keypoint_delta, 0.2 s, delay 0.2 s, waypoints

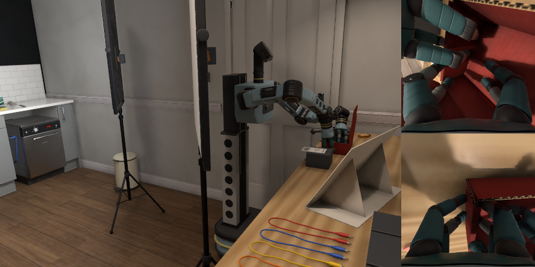R 711 546 1643, 24 97 4, 49 -16 86, 2, tips 19 -8 130, 19 11 130, -19 11 130, -19 -8 130. L 770 530 1658, -27 73 -64, 11 68 73, 67, tips 19 36 132, 19 -47 130, -19 -37 131, -19 34 131. Base. Camera 1392, -1 25 97, 100 4 0

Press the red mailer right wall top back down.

R501504500501499505496501497t500522487i500463472m500464473r500536474 L499512498500492494504516514t500500500i500532499r500509500 B500501500
